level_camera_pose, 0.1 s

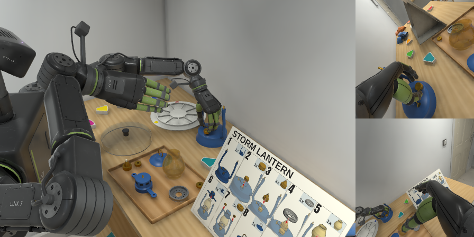R -90 418 806, 29 60 75, 94 -2 -35, 96, tips 15 -12 123, 21 106 124, 4 106 125, -13 107 122, -28 104 102. L 92 785 1208, 0 100 0, -61 0 79, 34, tips 15 -22 124, 23 -71 126, 6 -71 126, -10 -40 65, -22 -40 58. Base. Camera 870, -1 53 85, 100 2 0
R477605452529560575594498465096t500500500i500500500m500500500r500500500l500500500 L523696552500600500439500579034t500500500i500500500m500500500r500500500l500500500 B500500500

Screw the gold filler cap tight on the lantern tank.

L523695552500600500432500573034m500499500l501500501
